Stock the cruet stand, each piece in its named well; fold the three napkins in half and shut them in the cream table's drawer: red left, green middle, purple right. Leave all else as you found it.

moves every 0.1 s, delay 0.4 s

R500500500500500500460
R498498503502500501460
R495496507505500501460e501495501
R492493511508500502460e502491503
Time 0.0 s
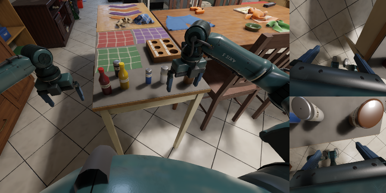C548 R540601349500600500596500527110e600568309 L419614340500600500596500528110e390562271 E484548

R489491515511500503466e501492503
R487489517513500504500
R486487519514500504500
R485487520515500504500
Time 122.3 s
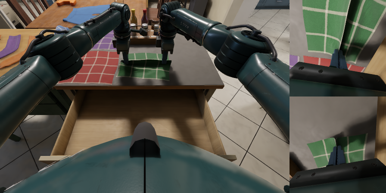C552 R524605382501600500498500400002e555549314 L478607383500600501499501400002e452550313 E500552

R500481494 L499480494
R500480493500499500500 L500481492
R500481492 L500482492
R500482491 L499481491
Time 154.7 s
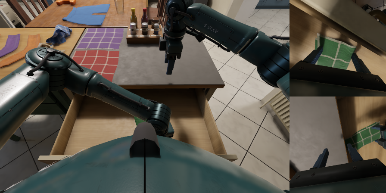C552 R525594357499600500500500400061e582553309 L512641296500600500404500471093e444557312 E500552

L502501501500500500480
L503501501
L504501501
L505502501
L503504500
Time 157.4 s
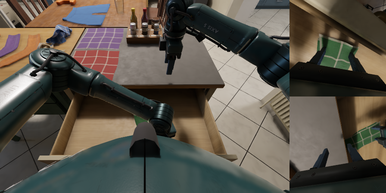C552 R525594357499600500500500400061e582553309 L513642296500600500404500472073e445558312 E500552

L487501498500505501500
L487502499500505501500
L488502499500506500500
L488501499499505501500
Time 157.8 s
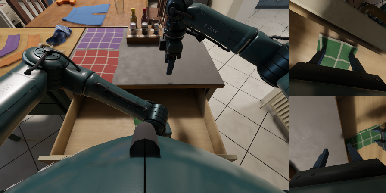C552 R525594357499600500500500400061e582553310 L509642296500600500402500478073e442557312 E500552

L488501500499505501500
L488502500500506501500
L488502500500506500500
L488501500500505501500
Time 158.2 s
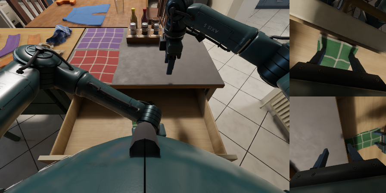C552 R525594357499600500500500400061e582553310 L504642295500600500401500486073e438556312 E500552

L489501500500504501500
L491502500500503501500
L493502500500503501500
L495501500
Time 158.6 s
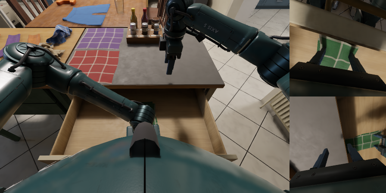C552 R525594357499600500500500400061e582553309 L499642295500600500400500494073e434555312 E500552

hold
hold
hold
R500500501 L499491500
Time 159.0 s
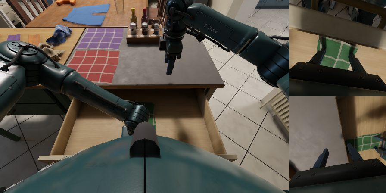C552 R525594357499600500500500400061e582553310 L496642295500600500400500499073e431554311 E500552

R500500503 L498479501500500500500
R500500505 L498468503500498500500
R500501505 L496463506500494500500
R500501506 L494462509500488500500
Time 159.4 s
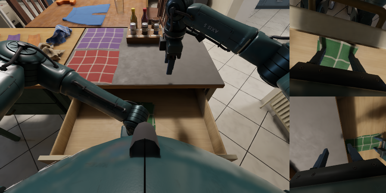C552 R525594357499600500500500400061e582553309 L495642295499600500400499500073e430553311 E500552

R500500506 L491465512500484500500
R500500506 L490468514500483500500
R500500507 L490469515500482500500
R500500507 L490471515500482500500e486481494
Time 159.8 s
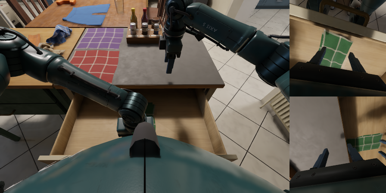C552 R525594359499600500500500400061e581553310 L494627296500600500400500493073e427546311 E500552

R500500506 L490473517500482500500e487482493
R500501506 L492477522500483500500e489486494
R500501507 L493482527499483500500
R500499507 L494487533500482500500
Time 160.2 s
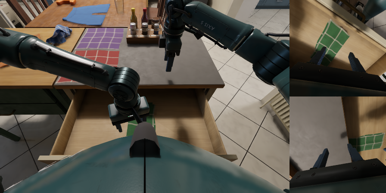C552 R525594362499600500500500400061e579552310 L489613302500600500406500467073e419537309 E500552

R500501506 L495493537500482501500
R500500506 L496495539500482501500
R500500507 L497496540500483500500
R500500507 L496496539500483500500e506499502
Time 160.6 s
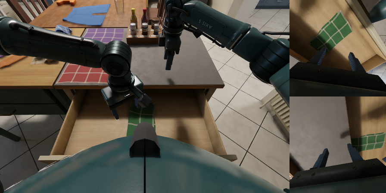C552 R525594365499600500500500400061e577552311 L486604313500600500418500443073e413531307 E500552

R500501507500500499500 L495495540501482500500e508497503
R501500506 L495494540501482500500
R500499506 L496495539501483500500
R500501506 L496495539501483500500
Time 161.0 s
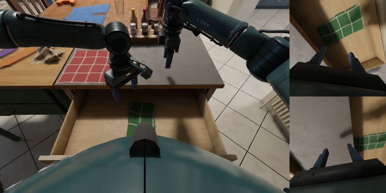C552 R525594368499600500500500400061e575551312 L484602330500600499436499423073e414532307 E500552

R500501507 L495494539500482500500
R500500507 L495494540500482500500
R500500506 L496495539501483500500e522500506
R500500505 L496495536501484500500
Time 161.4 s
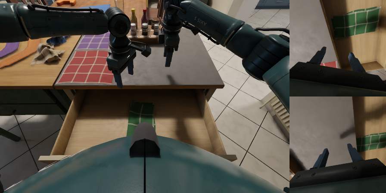C552 R525595370500600500500500400061e572550312 L482600348500600500459500409073e418532308 E500552

R500501505 L497495532501486500500
R500501504 L498498525501489500500
R500500503 L498499518501493501500
L498499509500496501500
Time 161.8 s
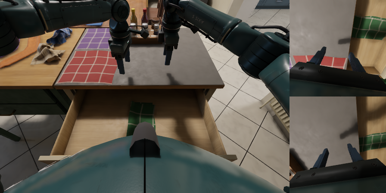C552 R525595373500600500500500400061e569549313 L480597364500600499484499401073e426533311 E500552

hold
L500500500501500500500
hold
hold
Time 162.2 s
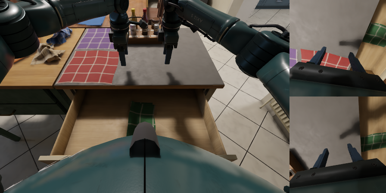C552 R525595375500600500500500400061e568549313 L478596374500600500499500400073e435535313 E500552

hold
B495505500
B487513500
B481519500
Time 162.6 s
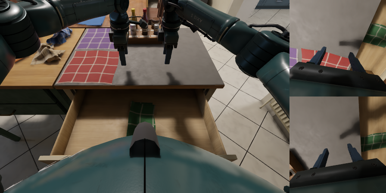C552 R525595375500600500500500400061e567548313 L478596374500600500500500400073e436535313 E500552

B482518500
B489511500
B496505500
B500505500
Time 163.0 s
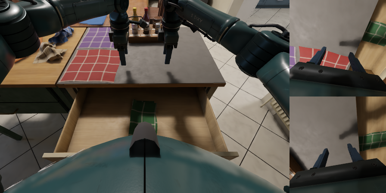C552 R525595375500600500500500400061e569549314 L478596374499600500500500400073e437535314 E500552

B501509500
B501515500
B500521500
B500526499
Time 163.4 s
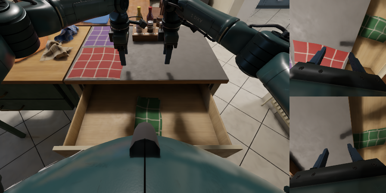C552 R525595375500600500500500400061e568549313 L478596374500600500500500400073e436535313 E500552

B500530499
B500533500
B500534500
B500535500
